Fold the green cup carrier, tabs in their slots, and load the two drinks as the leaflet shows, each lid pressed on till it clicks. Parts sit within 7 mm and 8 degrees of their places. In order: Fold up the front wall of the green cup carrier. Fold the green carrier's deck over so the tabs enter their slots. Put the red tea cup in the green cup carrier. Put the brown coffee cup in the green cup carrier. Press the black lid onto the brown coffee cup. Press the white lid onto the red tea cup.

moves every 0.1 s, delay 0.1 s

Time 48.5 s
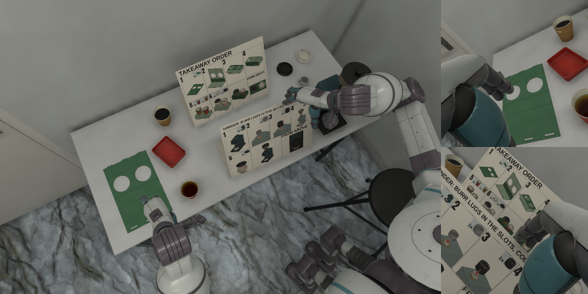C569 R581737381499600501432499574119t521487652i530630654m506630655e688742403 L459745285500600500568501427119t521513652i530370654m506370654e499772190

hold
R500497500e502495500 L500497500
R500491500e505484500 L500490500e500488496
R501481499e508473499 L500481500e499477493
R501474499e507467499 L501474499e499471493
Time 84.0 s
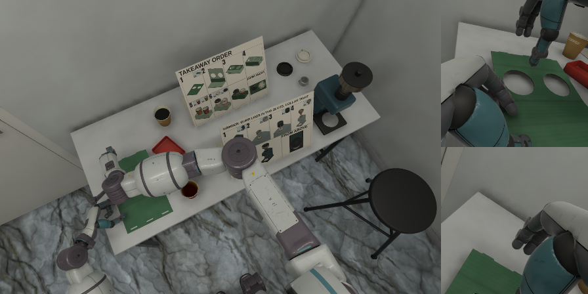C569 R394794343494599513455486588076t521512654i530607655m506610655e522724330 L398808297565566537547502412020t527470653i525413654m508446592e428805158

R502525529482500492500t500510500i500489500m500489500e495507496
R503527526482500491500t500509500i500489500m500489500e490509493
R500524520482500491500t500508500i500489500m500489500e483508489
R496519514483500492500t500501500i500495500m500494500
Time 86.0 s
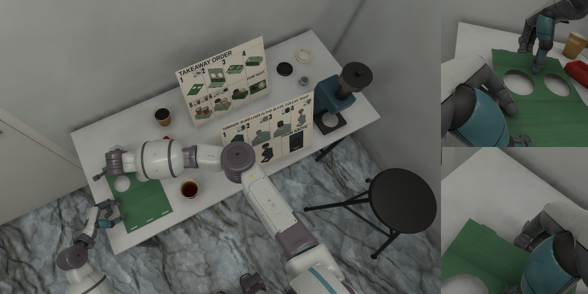C569 R399806346505599491455511588047t521525654i529595655m506591655e522729329 L398808297566566537547502412020t527470653i525414654m508446592e428805158

R506502489515500507500i500496500e515500507
R506504487515500507500t500499500e513503505
R506505486515500507500t499497500i500492499e511505504
R506508484515500507500i500490499m500498500e508508502
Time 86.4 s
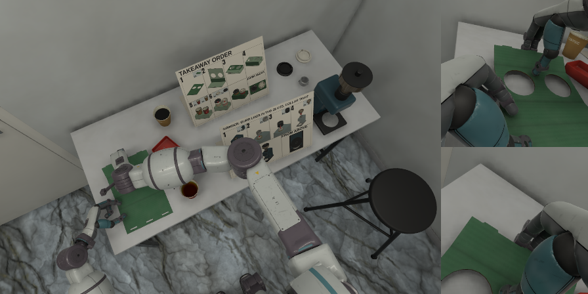C569 R401804344496600509455490589046t522529653i530598655m506593655e527728331 L398808297566566536547502412021t527471653i525414654m508446592e428804158

R506509483514499506500t499495500i500493499m500499500
R507508482513499506500t500504499i500495499m500498499
R507507482509500504500t501511498i500494499m500496498
R507506483502500501500t501514498i500492499m500494498
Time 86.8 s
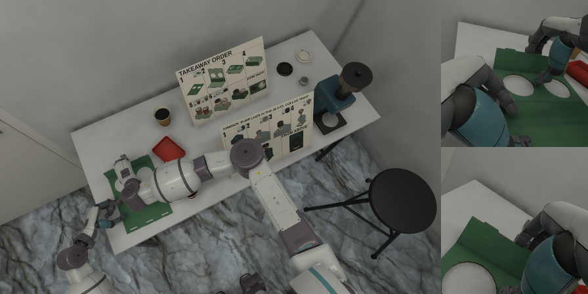C569 R404805337486595528457468585043t522531652i530595654m506594655e530732331 L398808297566566536547502412020t526471653i525414654m508446592e428805158

R505506485494500496500t501509499e501500500
R505507487487500493500t499490502i500498501m500498501e501495501
R503508490484500491500i500499501e499495501
R502507494483500492500e499497501
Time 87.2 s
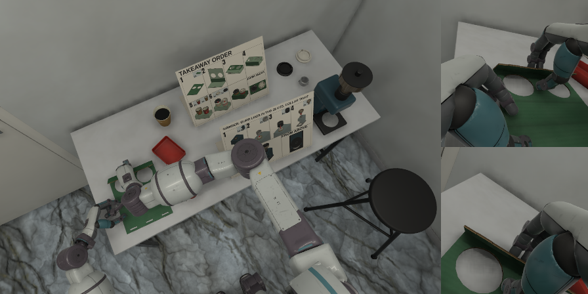C569 R406806332492598516455482588041t522532652i530593655m506594655e531731332 L398808297566566536547502412020t526471653i525414654m508446592e428804158

R500508497485500493500t500491501i500497500
R499508499489500495500t500492501m500495499
R499507499493500496500i500499499m500493498
R499507499t500499500
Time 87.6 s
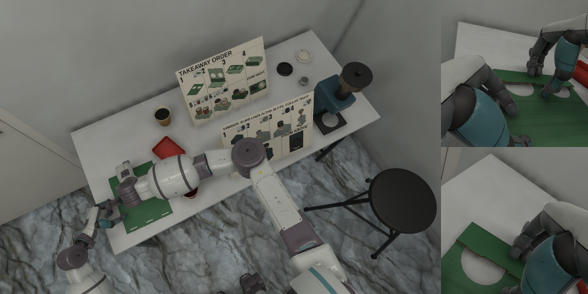C569 R407807331499600502455498589050t521522654i530592655m505594655e530731332 L398808297566566536547502412020t526471653i525414654m508446592e428805158

Rt500502500i500499500m501494499
Ri500498500
hold
Ri500499500m500499500
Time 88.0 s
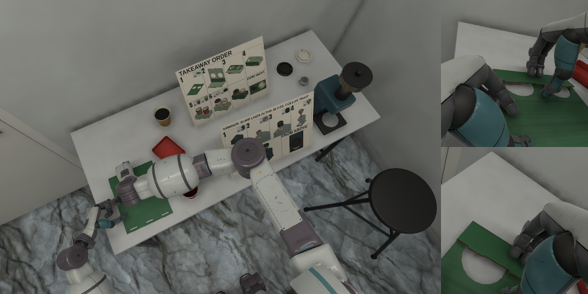C569 R407807331499600502455498589046t521524654i530592655m506589654e530731332 L398808297566566536547502412020t526471653i525414654m508446592e428805158

R500503500500500500500t500496500i500503500m500503501
R502496500502502501500t500493500i500507500m500509501
R500489504503502501500t500490500i500511500m500513501
R496484510t500490500i500510500m500516500
R491487517497500498500m500514499e495488501
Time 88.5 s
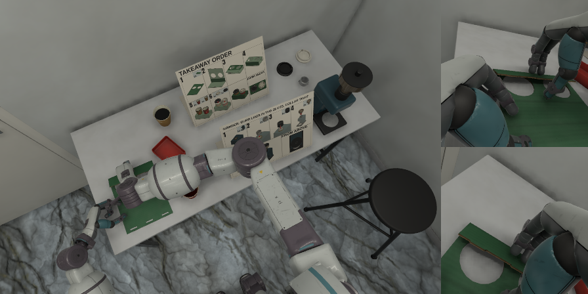C569 R407803331498600505456494590064t521516654i530601655m506600655e531729333 L398808297566566536547502412020t526471653i525414654m508446592e428805158

R488493523492500496500m500507499e491489499
R487502525490500495500m500499500e489495496
R489511521490500496500e488503494
R493518514492500497500m500496501e491506495
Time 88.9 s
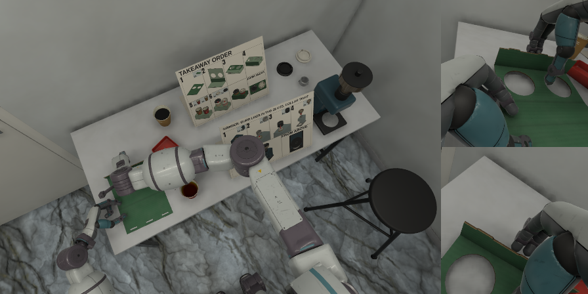C569 R404801339503600495456506590075t521511654i530605655m506608654e527727331 L398808297566566536547502412020t526471653i525414654m508446592e428804158

R497520506495500498500e495509496
R500516497
R503509492
R505505488
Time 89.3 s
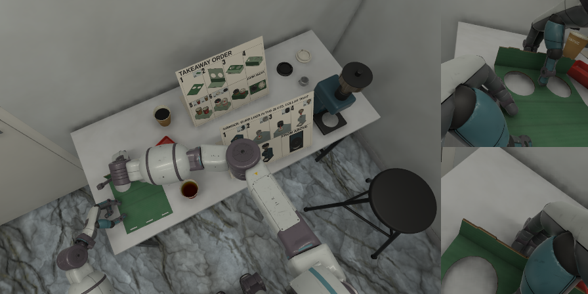C569 R403807340506599489456512589074t521511654i530605655m506605655e526730330 L398808297566566536547502412020t527471653i525414654m508446592e428805158

R506505486
R505499488498500498500
R502491494495500497500m499500500
R500484498493500496500e498488502
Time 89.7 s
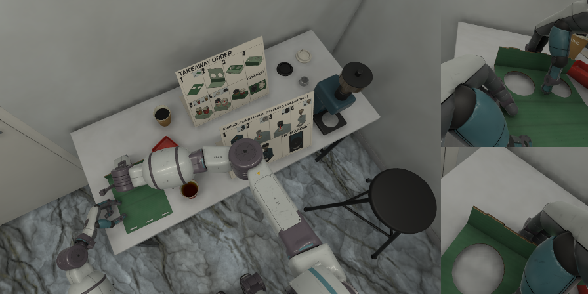C569 R406806335506599488457513589074t521511654i530606655m506606655e527730331 L398808297566566536547502412020t526471653i525414654m508446592e428805158

R500481498492500496500m499499499e497487502
R502480494494500497500e499487503
R503481491496500498500i500498500m500498499
R506482487
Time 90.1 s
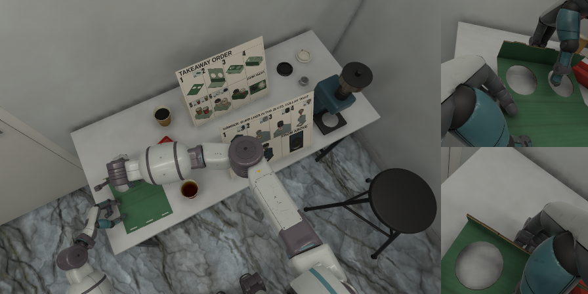C569 R407798332510597480457522588075t521511654i530607655m505607654e527725332 L398808297566566536547502412021t527471653i525414654m508446592e428805158

R507485483498500499500
R509488480i500497500m501497500
R509491480
R507495483
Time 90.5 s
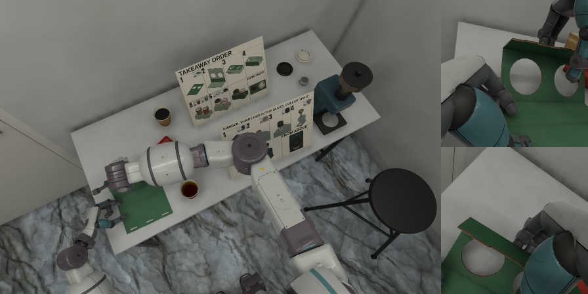C569 R410791325510597478458524587074t521511654i530606655m506606654e530723334 L398808297566566536547502412021t527471653i525414654m508446592e428805158

R505499487
Ri500498500
R499503500
R494504509m500498501e496496499
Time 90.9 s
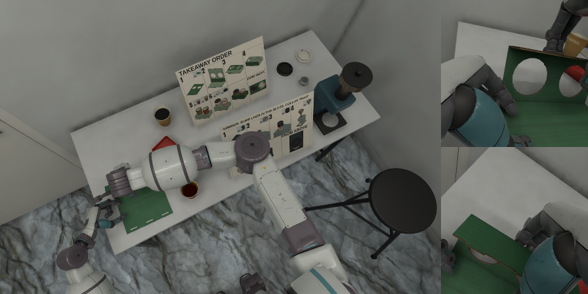C569 R413790320510597478458524587073t521511654i530605655m506605654e531723334 L398808297566566536547502412020t527471653i525414654m508446592e428805158

R491506517
R489509522
R488514524
R488518522m499500500
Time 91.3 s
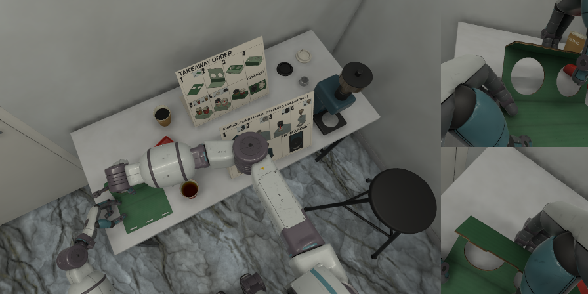C569 R410791326511597478458525587072t521511654i530604655m506604655e529723333 L398808297566566536547502412020t527471653i525414654m508446592e428805158

R490521519i501500500m500501499
R493520514
R495517510i500501500m500501500
R496511506m500501500
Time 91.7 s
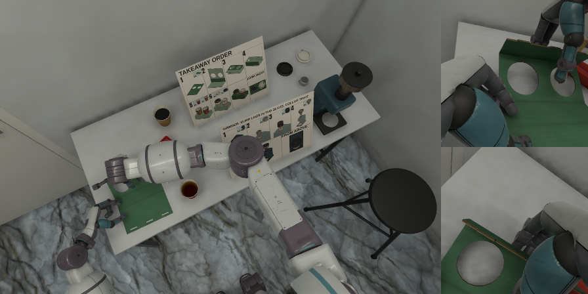C569 R407799333511597478458525587072t521511654i531604655m506604654e526727331 L398808297566566536547502412021t527471653i525414654m508446592e428805158

hold
hold
hold
L502505500
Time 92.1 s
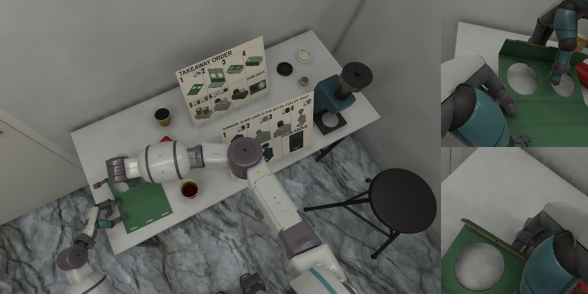C569 R406800334511597478458525587073t521511654i530605655m506605654e526728331 L398808297566566536547502412021t527471653i525414654m508446592e428805158

L502495500
L501490501
L500488500
L500491499t499502500i500499500m500500501
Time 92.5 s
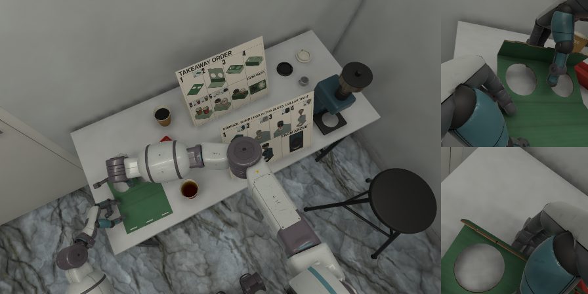C569 R406801334511597478458525587073t521511654i530605655m506605654e526728331 L398806297566567535547500412025t522474653i522410655m509446592e426804158

Li500499500
hold
hold
hold
